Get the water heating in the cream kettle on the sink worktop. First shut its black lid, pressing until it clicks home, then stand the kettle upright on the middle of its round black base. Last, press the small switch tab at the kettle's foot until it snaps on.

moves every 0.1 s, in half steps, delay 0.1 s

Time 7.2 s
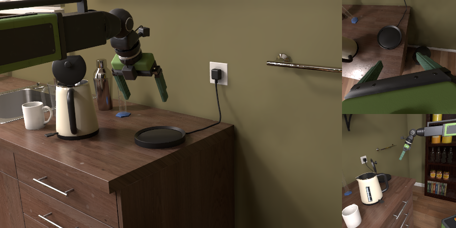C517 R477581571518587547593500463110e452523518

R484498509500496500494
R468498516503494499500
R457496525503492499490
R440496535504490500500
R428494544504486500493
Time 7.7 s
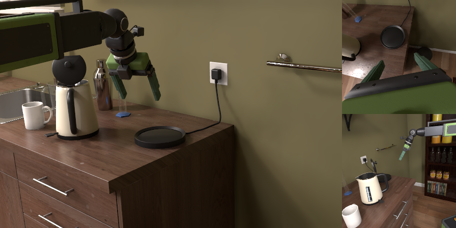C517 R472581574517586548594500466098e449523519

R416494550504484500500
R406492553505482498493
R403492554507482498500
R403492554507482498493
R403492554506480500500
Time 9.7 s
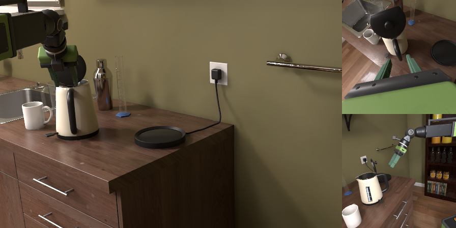C517 R411576608497579562600500505049e409523542

R500500500500500500500
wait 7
R501498503502500501500
R500496504
R501494509504498500500
R500492511506498500500
R499490515506498500500
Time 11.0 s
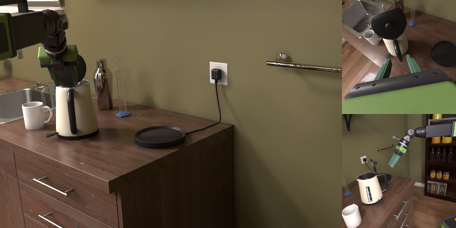C517 R411575609496578563600500506049e409523542

R500488517508498501500
R499486521508498501500
R500484523510496502500
R499482525513496500500
R499480527513496500500
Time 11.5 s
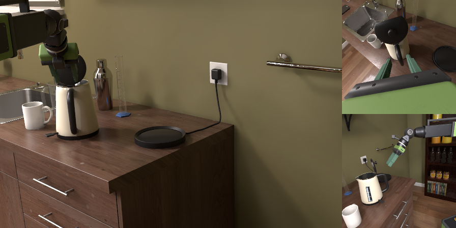C517 R411573613494574567600500508049e409523543

R498478529513498500500
R496478533513498500500
R498478535513498500500
R496478539512496502500
R496480539510496502500
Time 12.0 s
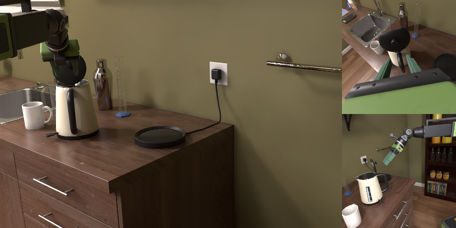C517 R410569619493568573600500510049e410523545

R496482541510498502500
R496484541508498501500
R496486541508500501500
R496486541508500501500
R496488541
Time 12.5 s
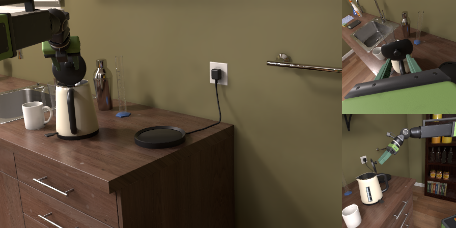C517 R409566628491563577599500511049e410523551

R496490541
R497492542504498501500
R497496542
R497498542
R496502541500500500500
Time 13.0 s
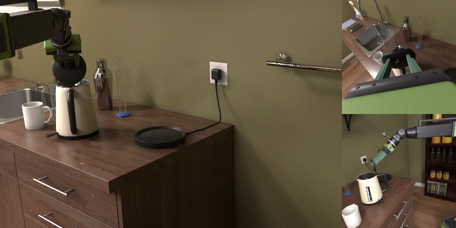C517 R408564636490561578599501512049e410523558

R496504539498500499500
R496506539496500499500
R497510537494500498500
R497512537494500500500
R496516535492500499500
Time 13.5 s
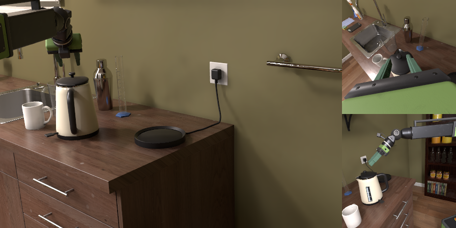C517 R407565644490563577599500512049e409523567

R498520535490500498500
R496522533488500498500
R497524531485500499500
R496526528484500498500
R497526525484500498500
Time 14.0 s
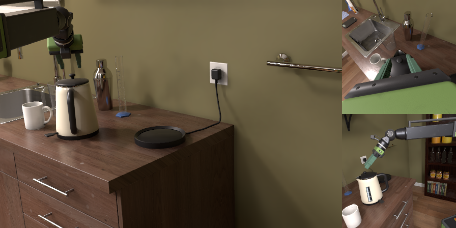C517 R406570651491569572599500512049e409523577

R498526523484500498500
R499526519484500498500
R500524517484500498500
R500522513485500499500
R498520510485500499500
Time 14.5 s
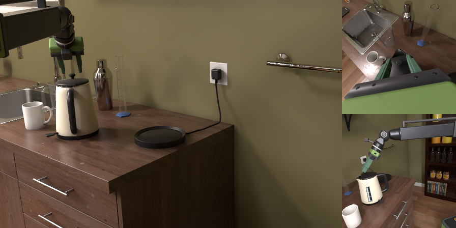C517 R406575655492577563599500512049e408523587

R499518508488502498500
R500516504488500498500
R500512504492500499500
R501510503494500500500
hold
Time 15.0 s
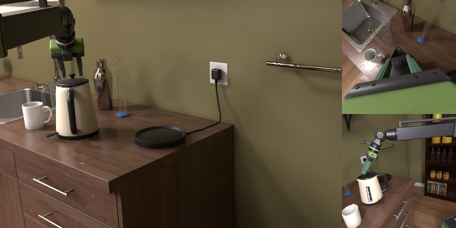C517 R406578657493582557599500512049e407523593

hold
hold
R500500500500500500500
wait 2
R500504500
R500514500e500514500
R500526500e500526500
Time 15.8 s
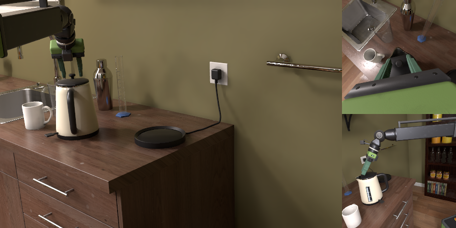C517 R406579657493583556599500512049e407523595

R500528500e500528500
R500520500
hold
R500518500
hold
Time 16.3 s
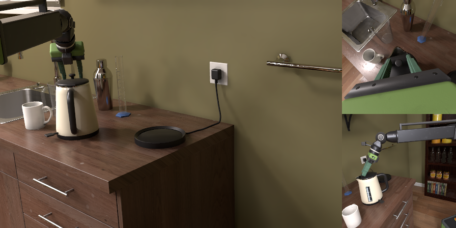C517 R406580657494581559599500512049e407527594

hold
hold
R500522500
R500526500
hold
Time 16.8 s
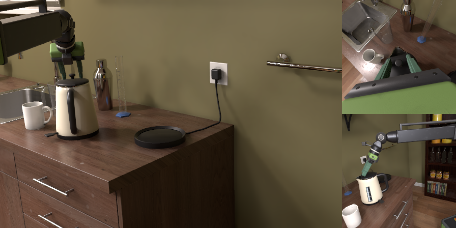C517 R406580657493580559599500512049e407527593

R502508507498500499500
hold
hold
hold
hold
R501502509501500503500
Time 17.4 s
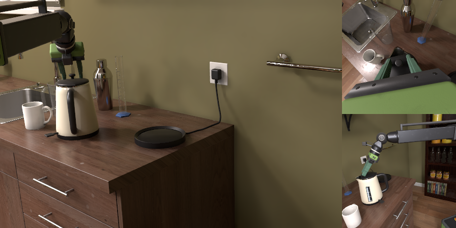C517 R406580657493580560599499512049e407528592

R500494511506500502500
R501488509511500504500
R502482505514500503500
R503478492512500502500
R504482484510500502500
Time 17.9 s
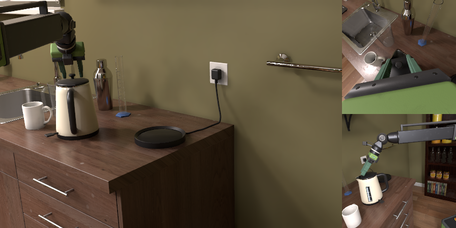C517 R406579658492576564599500512049e407528591

R505488476508500501500
R505492463
R506494449
R506496443502500501503
R507500441
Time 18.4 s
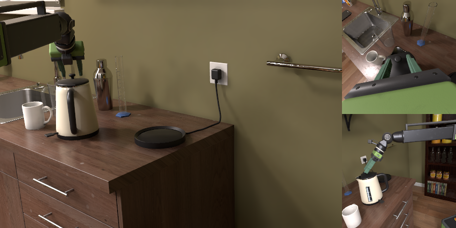C517 R407577651492573568599500512050e408527583

R506502443498500499500
R506506443496500499500
R506510443494500500504
R506512444492500499500
R504514448492500499500
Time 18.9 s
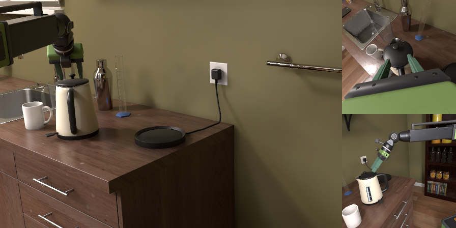C517 R408577640492574566599500512056e409527571

R504516455490500498500
R504520461487500500500
R502526467484500498500
R503530469479500499500
R502534471475498497500
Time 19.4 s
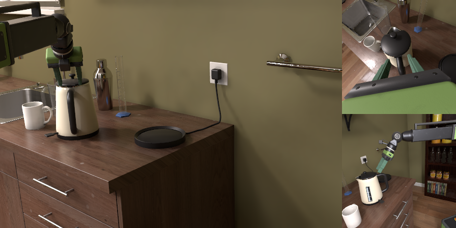C517 R409581631493580560599500512056e409527566

R504534472472498496500
R503534474469500497500
R505534476467500496500
R502532482469500497500
R503530486469500497500
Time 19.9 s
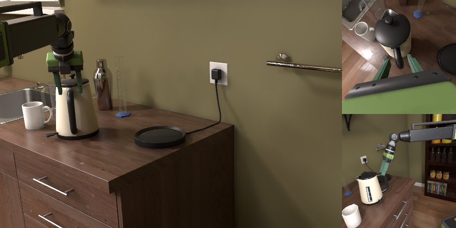C517 R409588626494590543599501512056e409527571

R502526488469500497500
R502524488467500496500
R500520487467500496500
R500516487465500496500
R500512489467500496500
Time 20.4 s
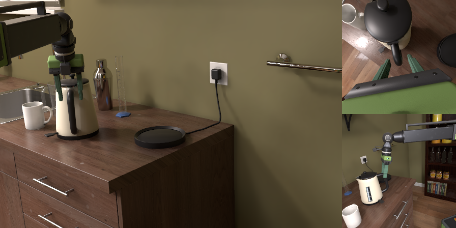C517 R410593623497597522599501512056e408528582

R502508490469500497500
R503506492474500497500
R502504494477500498500
R500502496482500498500
R500502496488500498500
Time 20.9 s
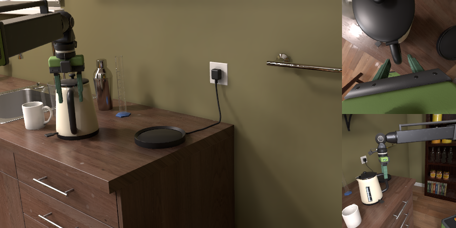C517 R410594621499600503599501512056e407527593

R501500498492500499500
R501500498
hold
hold
hold
hold
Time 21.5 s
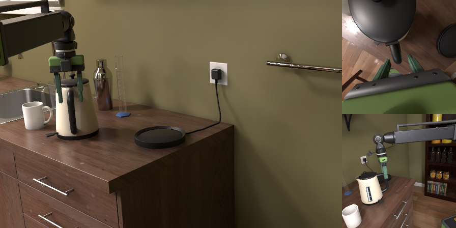C517 R410595621500600498599501512056e407527597

R500504500
R500518500e498518499
R500536500e498536499
R500556500e498550499
R500568500e499558497
R500570500e499560497
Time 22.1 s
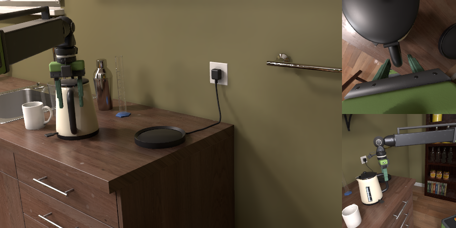C517 R410600621500600498599501512056e407532597

R500566500e498560499
R500554500e500554500
hold
hold
hold
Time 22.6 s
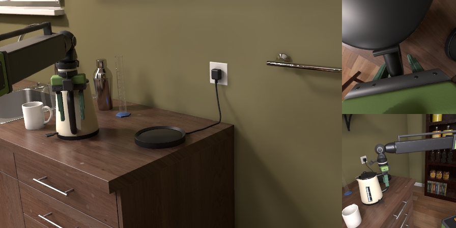C517 R410611621500600498599501512056e407543597

hold
R500500500500500500484
R499500497500500500470
hold
hold
hold
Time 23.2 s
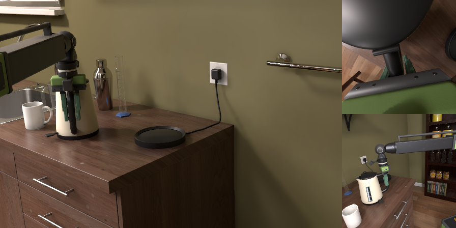C517 R410611621500600498599501512026e407544597

R500500500500500500474
hold
hold
hold
hold
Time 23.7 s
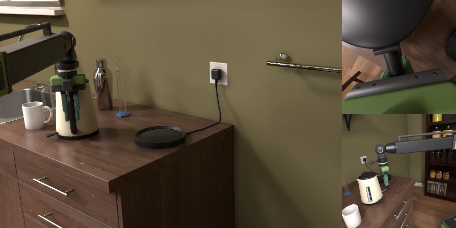C517 R409611620500600498599501512024e406544597

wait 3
R500496500
R500482500e498484499
R500464500e498464499
R500444500e499450497
R501430498e500442494
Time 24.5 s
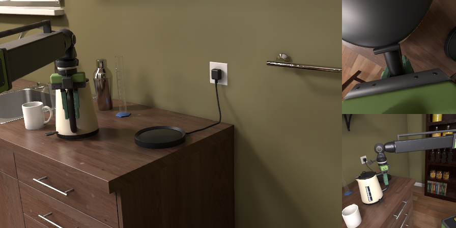C517 R409608621500600497599501512024e406542597

R501424498e499440491
R501432498e500440489
R499446497e500454489
Re500474489
hold
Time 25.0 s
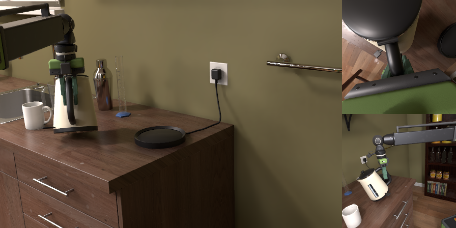C517 R409596621499600497599501512024e406530598

R501496498504500500500
hold
R501498498
hold
R500498500504500500500
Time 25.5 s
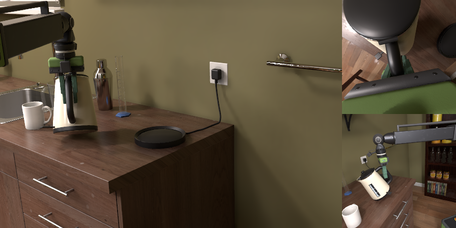C517 R409595621500600498599501512024e406528597

hold
R500498500506500500500
R500498500506500500500
R501498503509500499500
R500498504511500500500
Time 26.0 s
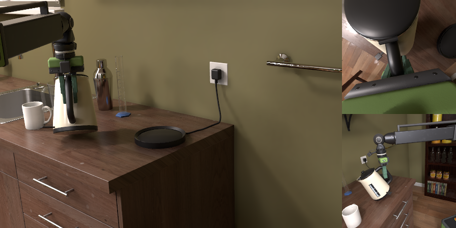C517 R409595621500600499599500512024e406528596

R500496504515500501500
R500496504516500502500
R500496506518500502500
R500494506518500502500
R499494508518500502500
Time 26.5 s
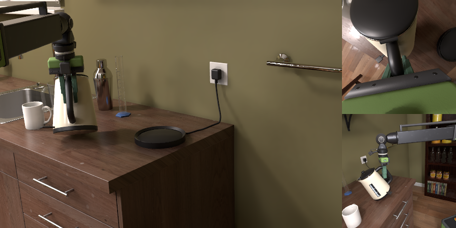C517 R409595622499600508599500512024e406528592

R499492508518500502500
R499490508518500502500
R499490508518500502500
R499488508521500501500
R500488506521500501500
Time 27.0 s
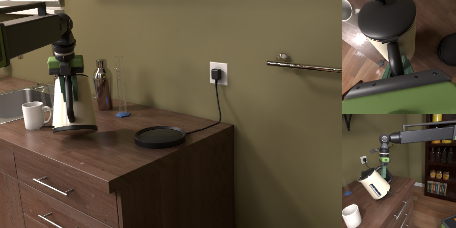C517 R409594625497598519599500512024e407528587

R499486508521500501500
R499486508520500503500
R499484508520500503500
R499482508520500503500
R500480506521500501500
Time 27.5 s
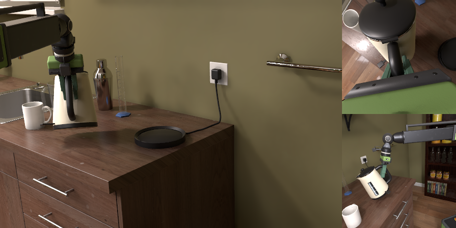C517 R409592627496595530599500512024e408528582

R498480506521500501500
R498480506519500501500
R500480506518500502500
R500480506518500502500
R499480504518500502500
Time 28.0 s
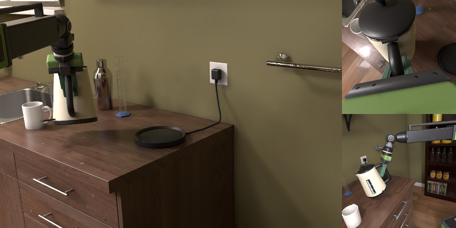C517 R409590628495591540599500512024e408528577

R497482501516500502500
R497484501515500501500
hold
R500488500510500502500
hold
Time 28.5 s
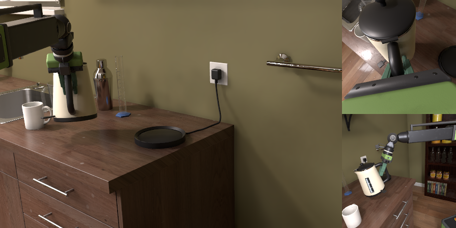C517 R409588629495589546599500512024e408528574

hold
hold
hold
R504490495508500501500
R509490493
